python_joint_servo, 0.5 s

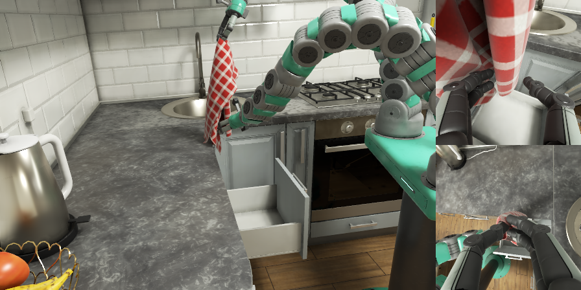R joints 42 6 -16 11 56 30 59, 705 -210 1240, 44 27 -86, 34 -93 -12, 0, tips 0 -6 145, 12 5 147, -12 3 147. L joints -31 13 16 26 -68 -8 108, 697 -198 903, 48 -72 -49, -83 -55 0, 50, tips 0 34 145, 12 -33 147, -12 -33 147. Camera 598 1084 1324, 11 -93 -36, -99 -9 -6
right.servo_j([0.737, 0.109, -0.287, 0.187, 0.982, 0.521, 1.037])
right.gripper.move(0.000)
right.move_thumb(0.000, -0.006, 0.145)
right.move_index(0.012, 0.005, 0.147)
right.move_middle(-0.012, 0.003, 0.147)
left.servo_j([-0.540, 0.234, 0.276, 0.459, -1.186, -0.144, 1.893])
left.gripper.move(0.050)
left.move_thumb(0.000, 0.034, 0.145)
left.move_index(0.012, -0.033, 0.147)
left.move_middle(-0.012, -0.033, 0.147)

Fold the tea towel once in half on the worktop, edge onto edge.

right.servo_j([0.738, 0.109, -0.287, 0.187, 0.982, 0.521, 1.038])
right.move_thumb(0.000, 0.010, 0.137)
right.move_index(0.012, -0.008, 0.141)
right.move_middle(-0.012, -0.009, 0.141)
left.servo_j([-0.305, 0.271, 0.067, 0.409, -1.609, -0.259, 2.396])
left.move_index(0.012, -0.032, 0.147)
left.move_middle(-0.012, -0.032, 0.146)
